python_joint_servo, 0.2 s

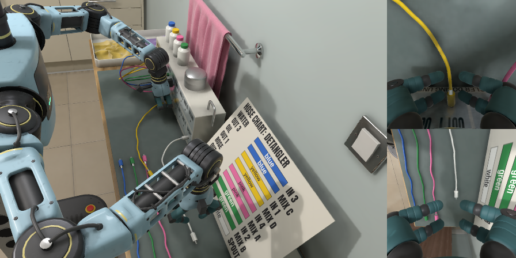R joints 75 82 -76 111 88 -90 29, 417 -383 910, 0 0 -100, 100 0 0, 24, tips 19 -20 109, 19 20 109, -19 20 109, -19 -20 109. L joints 74 42 -90 99 69 -78 -32, 498 155 814, 14 0 -99, 3 100 1, 21, tips 19 18 109, 19 -19 109, -19 -19 109, -19 19 109. Torso joints 656. Base. Camera 224 -723 1590, 31 65 -69, 93 -34 10
right.servo_j([1.311, 1.437, -1.329, 1.943, 1.530, -1.566, 0.503])
right.gripper.move(0.024)
right.move_thumb(0.019, -0.020, 0.109)
right.move_index(0.019, 0.020, 0.109)
right.move_middle(-0.019, 0.020, 0.109)
right.move_ring(-0.019, -0.020, 0.109)
left.servo_j([1.296, 0.727, -1.570, 1.733, 1.212, -1.354, -0.552])
left.gripper.move(0.021)
left.move_thumb(0.019, 0.018, 0.109)
left.move_index(0.019, -0.019, 0.109)
left.move_middle(-0.019, -0.019, 0.109)
left.move_ring(-0.019, 0.019, 0.109)
torso.move(0.656)
base.move(0.000, 0.000, 0.000)

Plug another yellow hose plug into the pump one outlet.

right.move_index(0.019, 0.021, 0.109)
right.move_middle(-0.019, 0.021, 0.109)
right.move_ring(-0.019, -0.021, 0.109)
left.gripper.move(0.012)
left.move_thumb(0.019, 0.014, 0.109)
left.move_index(0.019, -0.014, 0.109)
left.move_middle(-0.019, -0.015, 0.109)
left.move_ring(-0.019, 0.014, 0.109)
